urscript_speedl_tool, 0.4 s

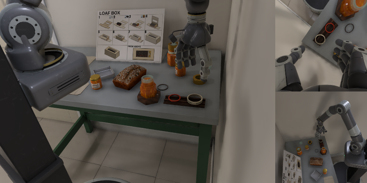R 168 404 723, -1 100 0, -32 0 95, 97, tips 0 -66 176, 30 54 178, 0 54 178, -30 54 178. Base. Camera 568, -6 56 83, 99 11 0

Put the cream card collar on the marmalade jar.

speedl(in_tool([-0.022, -0.009, 0.187, 0.02, 0.00, 0.74]), a=5)
rq_move(112)
set_thumb([0.000, 0.002, 0.003])
set_index([0.000, 0.002, 0.000])
set_middle([0.000, 0.002, 0.000])
set_ring([0.000, 0.002, 0.000])
set_base([0.000, 0.000, 0.000])
